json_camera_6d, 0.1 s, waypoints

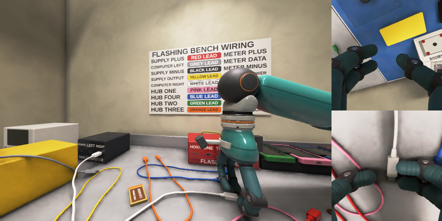R 147 183 229, 0 100 0, 11 0 99, 24, tips 0 -21 130, 12 18 129, -12 21 131. L -495 -45 -59, -16 98 13, -62 0 -78, 24, tips 0 21 146, 12 -20 147, -12 -20 147. Base. Head -25 0. Camera 190, 0 -100 0
{"right": {"position": [0.147, 0.183, 0.229], "rotation": [-0.994, -0.001, 0.111, 0.111, -0.001, 0.994], "gripper": 0.024, "thumb": [0.000, -0.021, 0.130], "index": [0.012, 0.018, 0.129], "middle": [-0.012, 0.021, 0.131]}, "left": {"position": [-0.495, -0.045, -0.059], "rotation": [0.764, 0.210, -0.610, -0.624, 0.001, -0.781], "gripper": 0.024, "thumb": [0.000, 0.021, 0.146], "index": [0.012, -0.020, 0.147], "middle": [-0.012, -0.020, 0.147]}, "base": [0.000, 0.000, 0.000], "head": [-0.435, 0.000]}

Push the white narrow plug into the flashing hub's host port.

{"right": {"position": [0.147, 0.184, 0.229], "rotation": [-0.994, -0.001, 0.111, 0.111, -0.003, 0.994], "gripper": 0.026, "thumb": [0.000, -0.022, 0.130], "index": [0.012, 0.022, 0.132], "middle": [-0.012, 0.020, 0.131]}, "left": {"position": [-0.495, -0.045, -0.059], "rotation": [0.764, 0.210, -0.611, -0.625, 0.001, -0.781], "gripper": 0.024, "thumb": [0.000, 0.021, 0.146], "index": [0.012, -0.019, 0.147], "middle": [-0.012, -0.020, 0.147]}, "base": [0.000, 0.000, 0.000], "head": [-0.440, 0.000]}
